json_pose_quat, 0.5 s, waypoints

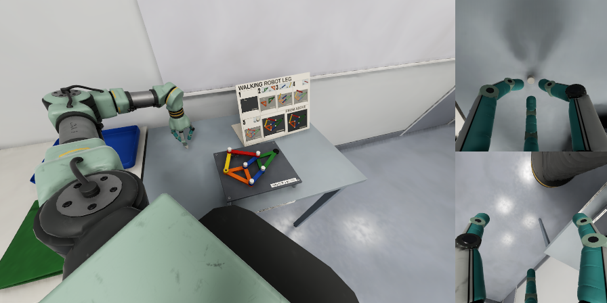R 384 -303 349, 0 0 -100, 56 83 0, 142, tips 0 -82 147, 71 41 147, -71 41 147. L 389 548 55, 0 0 -100, 99 -15 0, 29, tips 0 23 146, 19 -12 146, -19 -11 147. Base. Head 37 48. Camera 87 49 584, 53 40 -75, 61 -79 0
{"right": {"position": [0.384, -0.303, 0.349], "rotation": [0.000, 0.294, 0.956, 0.001], "gripper": 0.142, "thumb": [0.000, -0.082, 0.147], "index": [0.071, 0.041, 0.147], "middle": [-0.071, 0.041, 0.147]}, "left": {"position": [0.389, 0.548, 0.055], "rotation": [0.002, 0.760, 0.650, 0.000], "gripper": 0.029, "thumb": [0.000, 0.023, 0.146], "index": [0.019, -0.012, 0.146], "middle": [-0.019, -0.011, 0.147]}, "base": [0.000, 0.000, 0.000], "head": [0.652, 0.845]}

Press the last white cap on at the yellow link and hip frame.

{"left": {"position": [0.389, 0.547, 0.021], "index": [0.019, -0.011, 0.146]}}
